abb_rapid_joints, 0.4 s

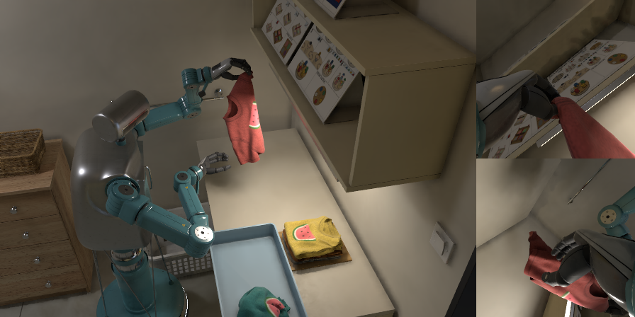R joints 73 33 -82 138 -14 -65 -13, 488 0 277, 100 1 0, -1 100 0, 42, tips 15 18 124, 21 75 125, 4 75 125. L joints 102 14 -38 101 11 -78 40, 597 71 631, 90 -15 -41, -40 7 -91, 3, tips 13 -41 123, 21 -59 125, 4 -60 125. Torso joints 264. Base. Camera 289 -1435 1378, 14 79 -60, 98 -19 -3
T_ROB_R: MoveAbsJ [73.2,32.8,-81.9,137.8,-14.1,-64.7,-12.8], vmax, fine, tool0;
T_ROB_R: g_MoveTo 42.1;
T_ROB_R: Set_thumb [15.1,17.9,124.3];
T_ROB_R: Set_index [21.3,74.8,124.9];
T_ROB_R: Set_middle [4.0,75.3,125.1];
T_ROB_L: MoveAbsJ [101.6,13.8,-38.1,101.1,11.4,-78.2,40.3], vmax, fine, tool0;
T_ROB_L: g_MoveTo 2.8;
T_ROB_L: Set_thumb [13.4,-41.4,122.6];
T_ROB_L: Set_index [21.0,-58.6,124.7];
T_ROB_L: Set_middle [4.3,-59.9,124.9];
Set_torso [263.8];
Set_base [0.0,0.0,0.0];

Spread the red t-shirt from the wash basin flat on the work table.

T_ROB_R: MoveAbsJ [73.1,33.0,-81.9,138.0,-14.1,-64.7,-12.8], vmax, fine, tool0;
T_ROB_R: g_MoveTo 42.5;
T_ROB_R: Set_thumb [15.4,18.1,124.3];
T_ROB_L: g_MoveTo 0.0;
T_ROB_L: Set_thumb [16.6,-54.3,117.8];
T_ROB_L: Set_index [20.4,-48.2,120.8];
T_ROB_L: Set_middle [4.5,-54.6,122.6];
